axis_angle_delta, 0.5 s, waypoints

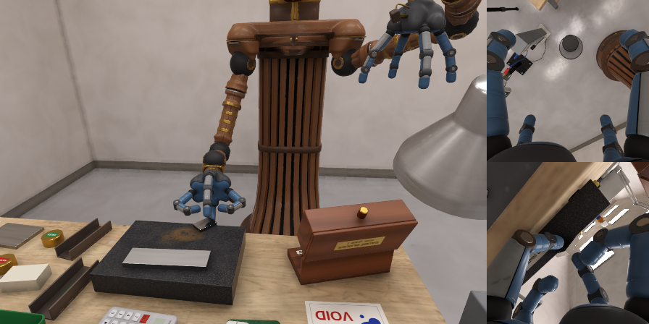R 922 -223 61, 97 16 -18, 17 3 98, 26, tips 0 -23 177, 34 0 132, 0 23 179, -34 0 132. L 702 290 396, 0 0 -100, 0 -100 0, 195, tips 0 110 179, 110 0 179, 0 -110 179, -110 0 179. Camera 1555 -28 484, -92 -14 -37, -14 99 -3

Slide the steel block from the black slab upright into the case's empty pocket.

right position: 0.5 0.1 0.0; rotation: 0.40 0.89 0.21 0.1; gripper: 2.6; thumb: 0.0 0.0 0.0; index: 0.0 0.0 0.0; middle: 0.0 0.0 0.0; ring: 0.0 0.0 0.0
left position: 0.0 0.0 0.0; rotation: 0.42 -0.88 0.23 0.1
